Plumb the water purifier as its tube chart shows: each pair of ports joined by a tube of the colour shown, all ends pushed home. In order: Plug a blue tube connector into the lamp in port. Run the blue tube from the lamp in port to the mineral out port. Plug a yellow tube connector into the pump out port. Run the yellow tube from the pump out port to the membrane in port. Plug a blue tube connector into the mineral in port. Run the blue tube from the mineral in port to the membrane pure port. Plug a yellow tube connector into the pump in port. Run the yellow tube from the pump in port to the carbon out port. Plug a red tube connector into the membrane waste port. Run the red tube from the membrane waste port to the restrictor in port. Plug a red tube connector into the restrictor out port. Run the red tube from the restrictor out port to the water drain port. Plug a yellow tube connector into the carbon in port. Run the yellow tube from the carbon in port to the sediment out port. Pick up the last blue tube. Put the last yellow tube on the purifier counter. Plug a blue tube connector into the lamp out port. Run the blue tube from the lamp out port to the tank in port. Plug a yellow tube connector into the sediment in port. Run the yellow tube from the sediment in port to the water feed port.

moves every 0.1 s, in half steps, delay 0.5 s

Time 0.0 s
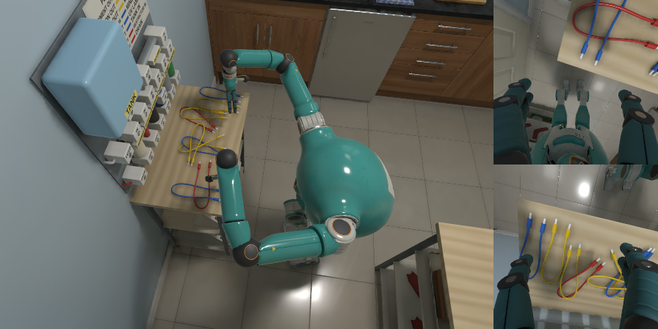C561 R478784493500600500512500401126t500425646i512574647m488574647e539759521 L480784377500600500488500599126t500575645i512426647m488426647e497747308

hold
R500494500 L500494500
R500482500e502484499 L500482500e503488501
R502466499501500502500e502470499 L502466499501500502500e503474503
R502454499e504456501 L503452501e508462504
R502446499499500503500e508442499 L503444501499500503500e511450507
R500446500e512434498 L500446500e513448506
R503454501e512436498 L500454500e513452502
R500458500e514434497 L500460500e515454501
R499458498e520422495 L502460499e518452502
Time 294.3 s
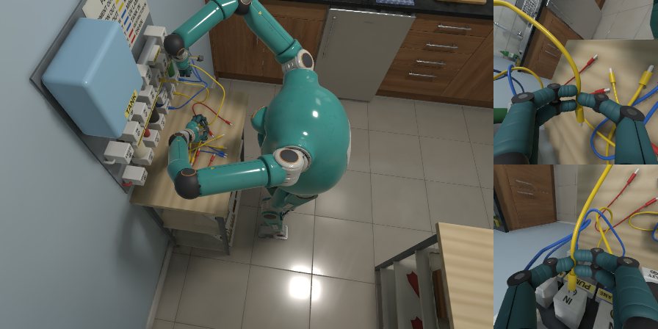C561 R434740498500587549495549413000t500489630i512505631m488505630e491680517 L448788458531557576523573436000t500511630i512494631m488495631e454718352

R491516510 L466500499499504526500
R494512506 L465500502496504525500
R495508504 L460502506496504525500
L457504509498504524500
L457506509497504522500
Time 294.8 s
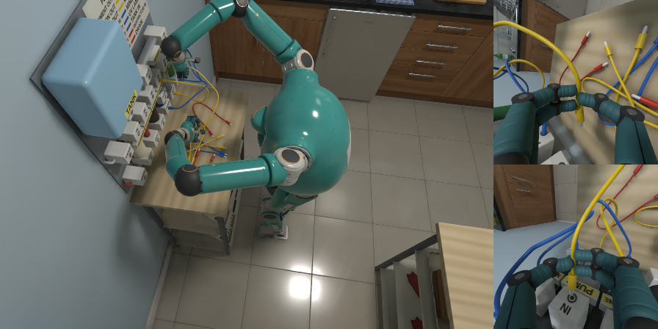C561 R430745502500587549495549413000t500489630i512505631m488505630e489684518 L439788455519565574502575434000t500511630i512494631m488495631e455713353

L463506509498502518500
L469506509498502513500
L477506506499502509500
L485502505500500506500
L494500502499500504500
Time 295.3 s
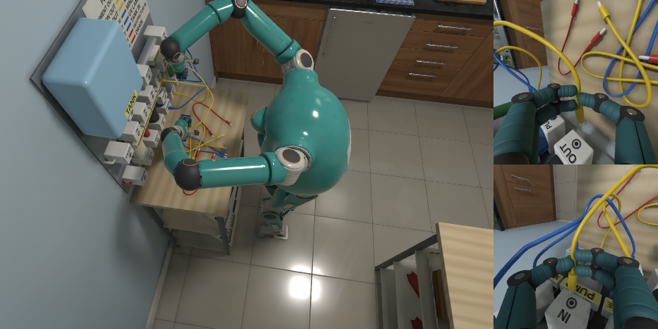C561 R429747503500587549495549413000t500489630i512505631m488505630e488685518 L428789457507570571483571432000t500511630i512494631m488495631e454712357

L498500501
hold
hold
hold
R498500501
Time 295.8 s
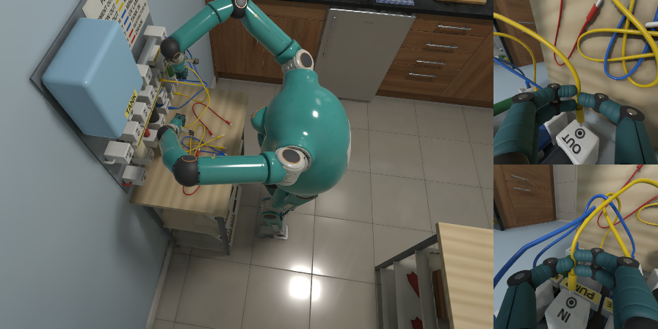C561 R429747502500587549495549413000t500489630i512505631m488505630e488685518 L422790459502571571476569432000t500511630i512494631m488495631e453713360

R496500501
R494500502501500497500
R492500503
R490500501502498499500
R490500501502498499500
R490500501
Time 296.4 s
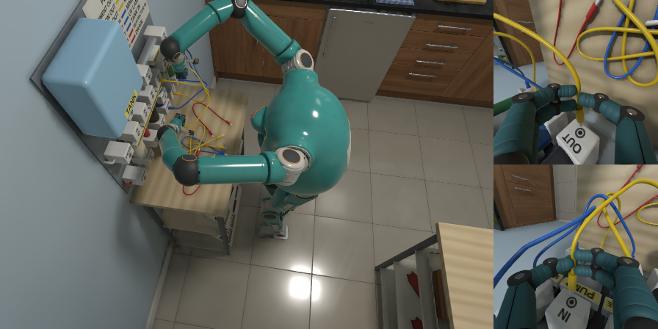C561 R429747503500587549495549413000t500489630i512505631m488505630e488685518 L422790459502571571476569432000t500511630i512494631m488495631e453712360

R491500503
R492500503
R492500501
R492500501
R492500501
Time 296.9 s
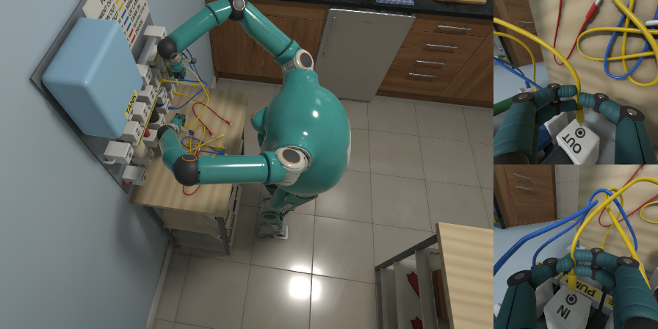C561 R426747503501586550497550414000t500489630i512505631m488505630e486686517 L422790459502571571476569432000t500511630i512494631m488495631e453712360

R492500501
R492498501
hold
R498500501500498500500
R500500500
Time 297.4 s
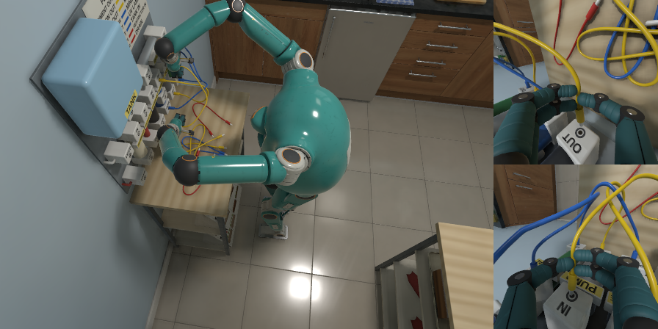C561 R424747504501586550497550414000t500489630i512505631m488505630e485687516 L422790459502571571476569432000t500511630i512494631m488495631e453712360

R500500500500500500500
hold
hold
hold
hold
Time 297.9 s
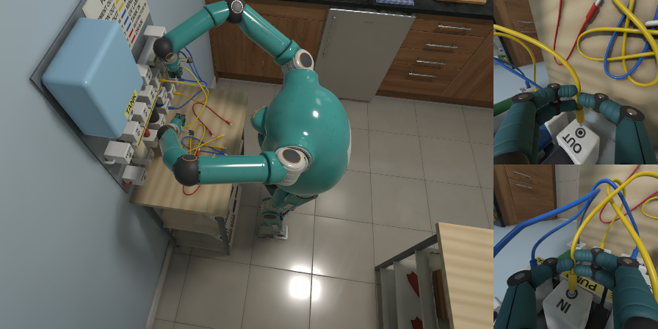C561 R423747504501586550497550414000t500489630i512505631m488505630e485688515 L422790459502571571476569432000t500511630i512494631m488495631e453712360

R496500501t500506497i500496498m500496499
R492500501
R490498501i500495497m500496498
R490498501t500507495i500494496m500495497
R490498501i500493496
R490498501t500508495
R488498502500500500500
Rm500494497
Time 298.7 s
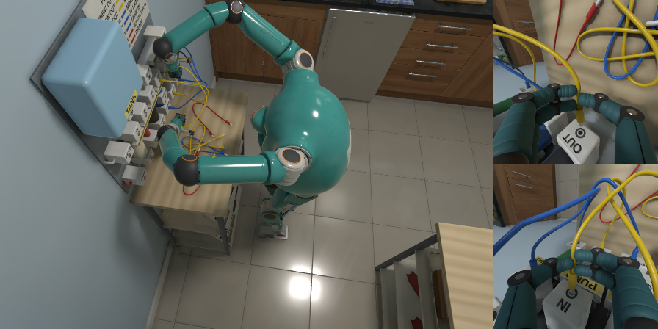C561 R423747504501586550497550414000t500489631i512506632m488505631e484688515 L422790459502571571476569432000t500511630i512494631m488495631e453712360

R490500501t500507495
R488500502
R488500502
R488500502
R486500503
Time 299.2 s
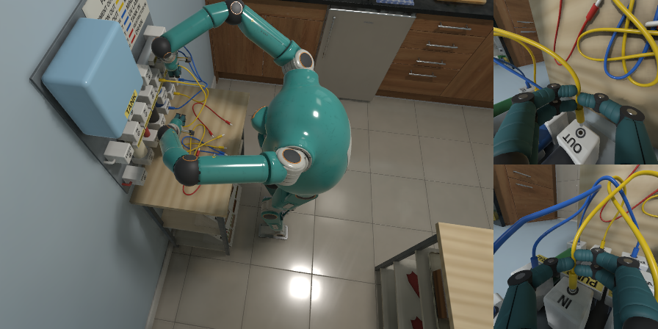C561 R422746504501586550497551414000t500490631i512506632m488505631e484689514 L422790459502571571476569432000t500511630i512494631m488495631e453712360

hold
hold
R486500503
hold
hold
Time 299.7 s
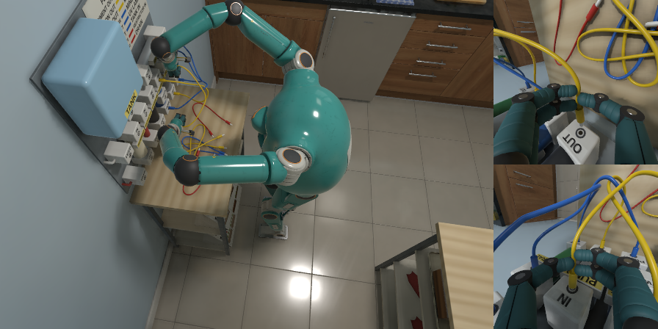C561 R421746504501586550498551414000t500490630i512506632m488505631e483689514 L423790459502571571476569432000t500511630i512494631m488495631e453712360

R487500505
hold
R486502503
hold
R489500504
R487500505
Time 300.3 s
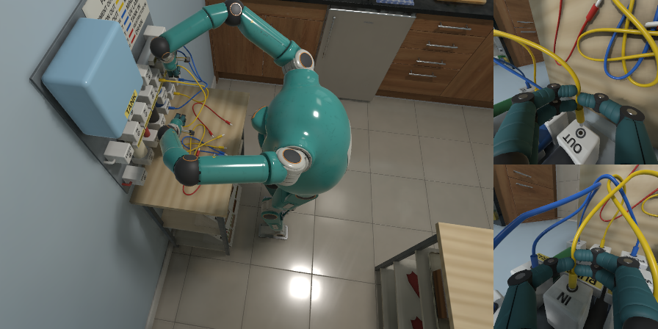C561 R421746504501586551498551414000t500490630i512506632m488505631e483689513 L423790459502571571476569432000t500511630i512494631m488495631e453712360

hold
hold
R491502503
R497502503
R503502501
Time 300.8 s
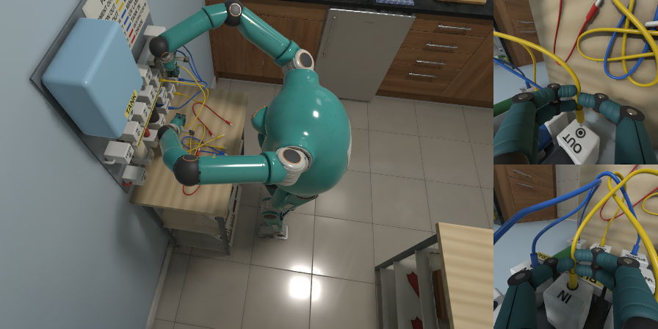C561 R420746504501586550498550414000t500490630i512506632m488505631e483689513 L423790459502571571476569432000t500511630i512494631m488495631e453712360

R506500500
R506500500
R506502500t500506496i500494496m500495497
R506502500i500494497m500495498
Ri500494496
R504500501t500507496m500494497
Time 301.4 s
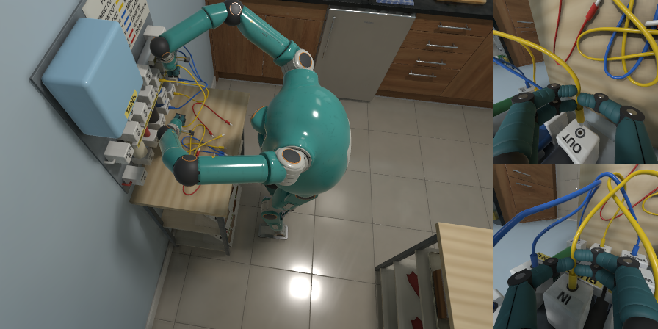C561 R421746504501586551497551414000t500490630i512506632m488505631e483689514 L422790459502571571476569432000t500511630i512494631m488495631e453712360

Ri500493496
hold
hold
R502500499500500500500
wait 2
R503500501
